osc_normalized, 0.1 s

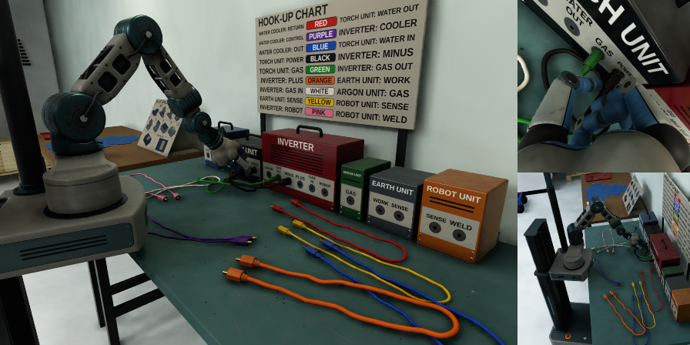R 536 342 58, 64 19 -74, 27 -96 0, 19, tips 0 -16 155, -13 0 127, 0 22 157, 23 0 97. Base. Camera 138 -742 391, 37 88 -28, 92 -39 -2

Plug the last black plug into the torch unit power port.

[0.000, 0.000, 0.000, 0.000, 0.000, 0.000, 0.69, 0.000, 0.000, 0.000, 0.000, 0.000, 0.000, 0.000, 0.009, 0.006, 0.000, 0.000, 0.000, 0.000, 0.000, 0.000]
